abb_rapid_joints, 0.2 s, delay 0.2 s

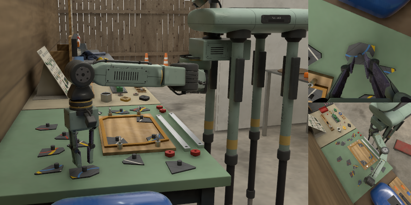R joints -72 101 91 55 -99 -96 87, 700 460 42, 0 0 -100, 94 34 0, 26. Torso joints 618. Base. Camera 691 1445 428, -19 -96 -22, -98 20 0
MoveAbsJ [-72.1,101.1,90.7,55.2,-99.5,-96.0,86.7], vmax, fine, tool0;
g_MoveTo 26.5;
Set_torso [618.4];
Set_base [0.0,0.0,0.0];

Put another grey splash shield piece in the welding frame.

MoveAbsJ [-72.6,99.4,90.9,55.9,-98.2,-94.6,86.6], vmax, fine, tool0;
Set_base [0.0,-0.2,0.0];
